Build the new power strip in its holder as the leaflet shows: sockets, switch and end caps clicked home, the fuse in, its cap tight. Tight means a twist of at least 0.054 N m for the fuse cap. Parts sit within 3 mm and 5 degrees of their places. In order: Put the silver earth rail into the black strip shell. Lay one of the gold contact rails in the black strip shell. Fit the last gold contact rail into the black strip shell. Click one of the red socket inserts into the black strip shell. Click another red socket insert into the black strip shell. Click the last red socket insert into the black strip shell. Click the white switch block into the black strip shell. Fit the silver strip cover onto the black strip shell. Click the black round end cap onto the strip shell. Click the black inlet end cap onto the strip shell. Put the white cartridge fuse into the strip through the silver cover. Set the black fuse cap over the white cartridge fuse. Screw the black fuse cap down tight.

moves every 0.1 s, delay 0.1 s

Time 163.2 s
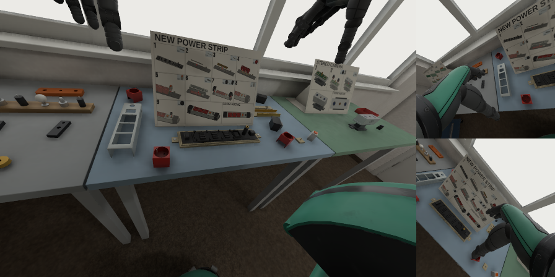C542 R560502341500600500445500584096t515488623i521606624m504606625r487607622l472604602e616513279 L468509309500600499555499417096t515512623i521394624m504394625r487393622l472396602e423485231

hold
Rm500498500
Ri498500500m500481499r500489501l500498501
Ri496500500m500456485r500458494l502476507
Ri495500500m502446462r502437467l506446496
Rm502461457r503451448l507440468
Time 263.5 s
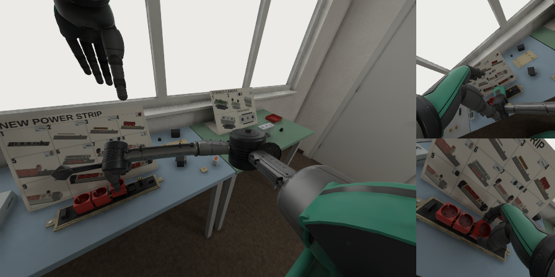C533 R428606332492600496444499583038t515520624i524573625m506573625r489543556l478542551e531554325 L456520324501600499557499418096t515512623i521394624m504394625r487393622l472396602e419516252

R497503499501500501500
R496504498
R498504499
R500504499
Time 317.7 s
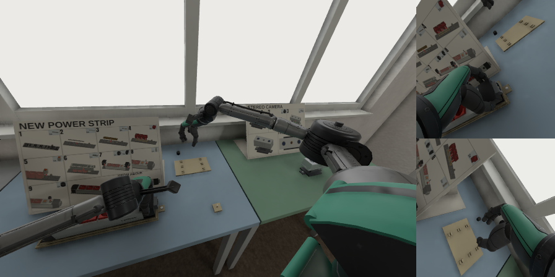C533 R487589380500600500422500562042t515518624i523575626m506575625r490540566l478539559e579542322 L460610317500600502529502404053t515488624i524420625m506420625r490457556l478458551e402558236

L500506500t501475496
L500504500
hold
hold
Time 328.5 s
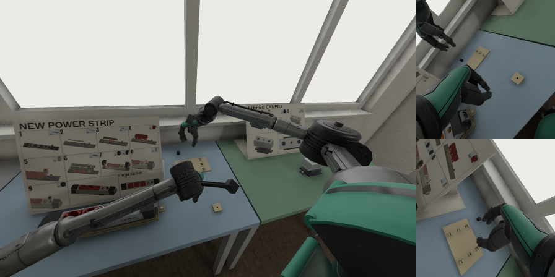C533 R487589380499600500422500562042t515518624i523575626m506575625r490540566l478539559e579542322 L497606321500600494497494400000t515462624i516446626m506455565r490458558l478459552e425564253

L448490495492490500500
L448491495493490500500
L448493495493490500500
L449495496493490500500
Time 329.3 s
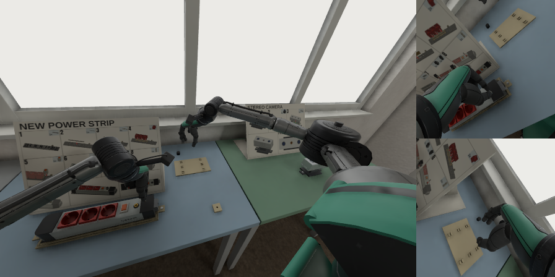C533 R487589380499600500422500562042t515518624i523575626m506575625r490540566l478539559e579542322 L456601316507597475523474406000t515462624i516446626m506455565r490458557l478459552e406561240

L485509499497496500500
hold
hold
hold
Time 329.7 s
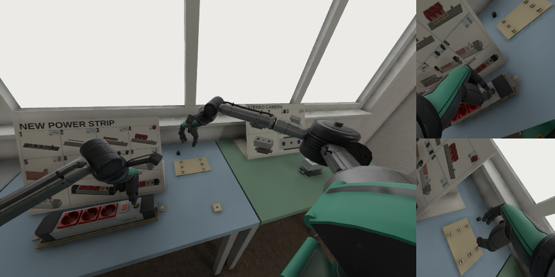C533 R487589380500600500422500562042t515518624i523575626m506575625r490540566l478539559e579542322 L451605316508596472528471408000t515462624i516446626m506455565r490458557l478459552e404562237

hold
L499501499504499497500
L498502498507499494500
L497502497505499495500
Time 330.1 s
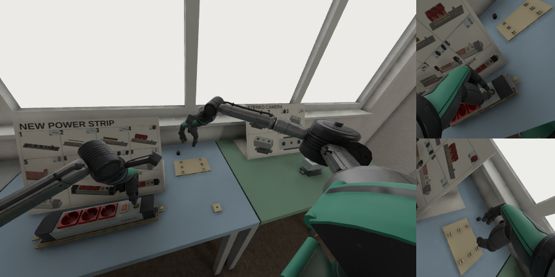C533 R487589380499600500422500562042t515518624i523575626m506575625r490540566l478539559e579542322 L451605316511596475528473408000t515462624i516446626m506455565r490458557l478459552e403562236

hold
hold
hold
hold
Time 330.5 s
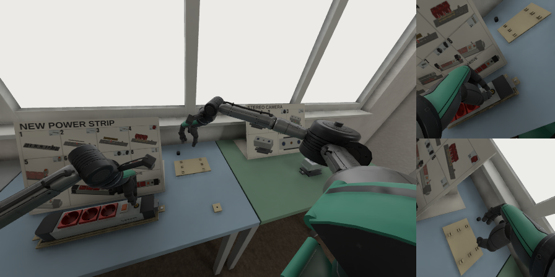C533 R487589380500600500422500562042t515518624i523575626m506575625r490540566l478539559e579542322 L450605316514597478527475407000t515462624i516446626m506455565r490458557l478459552e402564233

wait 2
L501501500
L501502500500499500500
L500503500
hold
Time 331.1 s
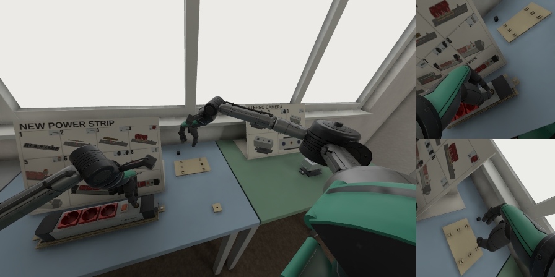C533 R487589380500600500422500562042t515518624i523575626m506575625r490540566l478539559e579542322 L451606316514597478528475407000t515462624i516446626m506455565r490458557l478459552e402564233

L499501501
L500501502
L501501503501500500500
L500501501502500500500t501494499i501505499
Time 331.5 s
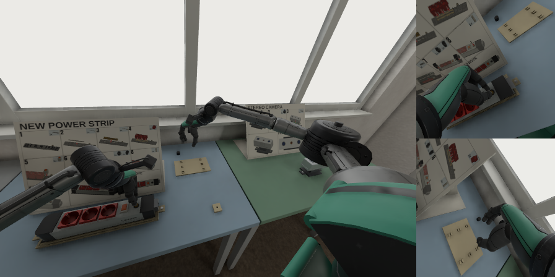C533 R487589380500600500422500562042t515518624i523575626m506575625r490540566l478539559e579542322 L450606316514597478528475407000t515462624i516446626m506455565r490458557l478459552e402564233

L499501499505500501500t501495499i501504499m500500501r500500501l500500501
L499500496510500503500m500501502r500500502l501500502
L501500494514500504500i501505498
L502501494516500505500m500500502r500500502
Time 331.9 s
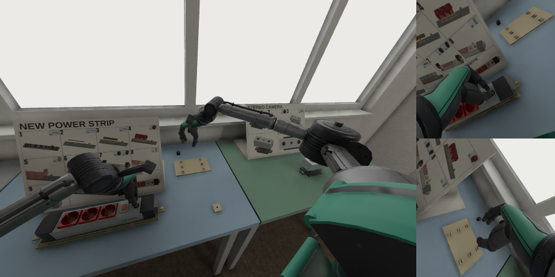C533 R487589380499600500422500562042t515518624i523575626m506575625r490540566l478539559e579542322 L450607316511599488529485405000t515462625i517445626m506456566r490458559l479459554e401565230

L502502494516500505500
L502502495514500504500
L502502496511500503500
hold
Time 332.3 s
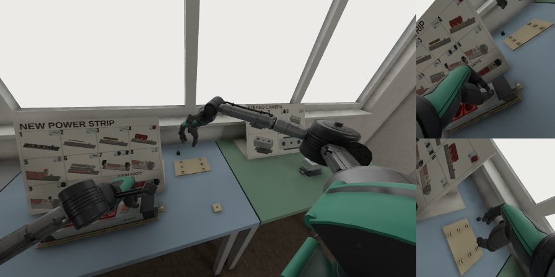C533 R487589380499600500422500562042t515518624i523575626m506575625r490540566l478539559e579542322 L450607315505600508529507405000t515462625i517446626m506456568r490458560l479459554e398568223

hold
L500500500
hold
hold
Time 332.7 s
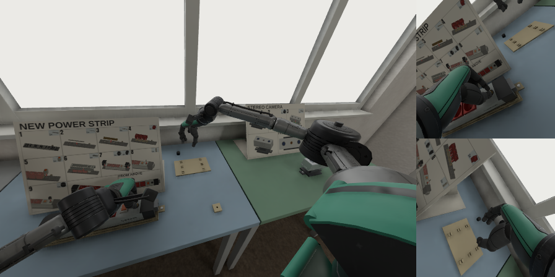C533 R487589380500600500422500562042t515518624i523575626m506575625r490540566l478539559e579542322 L451608315504599511529510405000t515462625i517446626m506456568r490458560l479459554e398569221

Lt500497499i500502499
Lt500501500i500501500
Li500499500
Lt500502500i500499500
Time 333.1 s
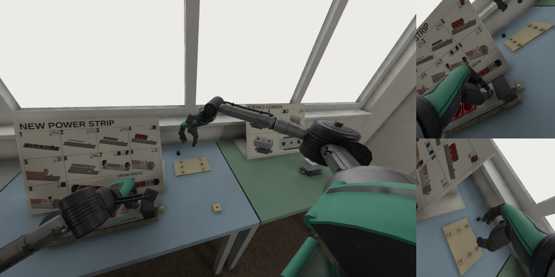C533 R487589380500600500422500562042t515518624i523575626m506575625r490540566l478539559e579542322 L451608315504599511529510405000t515463625i516445626m506456568r490458560l479459554e398569221

Lt500502500i500498500
Lt500503500i500497500
Lt500504500i499495500m500500502r500500502l500500502
Lm500501504r500502503
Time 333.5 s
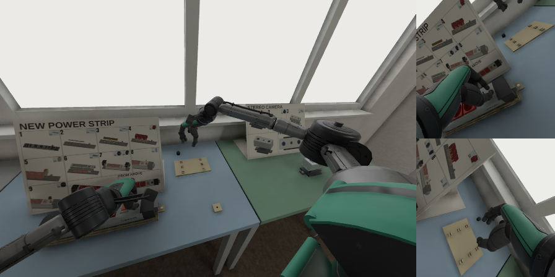C533 R487589380500600500422500562042t515518624i523575626m506575625r490540566l478539559e579542322 L451608315504599511529510405002t515466625i517442626m506456568r490458560l479459554e398569221

Lr500502503
Lm500501503r500501503l500500502
Lm500500502
Lm500500502r500500502
Ll500501501
hold
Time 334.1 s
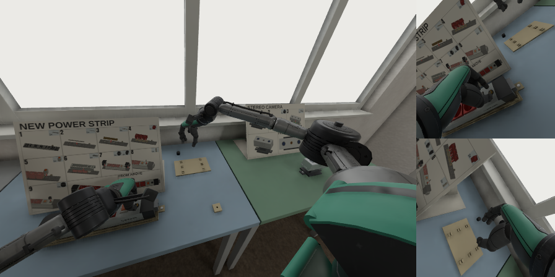C533 R487589380500600500422500562042t515518624i523575626m506575625r490540566l478539559e579542322 L451608315504599511529510405005t515468625i516439626m506457574r490460566l478460558e398569221

hold
Rt500499500i500501500 Ll500501501
Rt500493502i499509502m499491497
Rt500482502i496520501m498477480 Ll501500501
Rt500475499i495525498m499471461
Rt500478497i494519496m501481457
Ri495510497m501494473
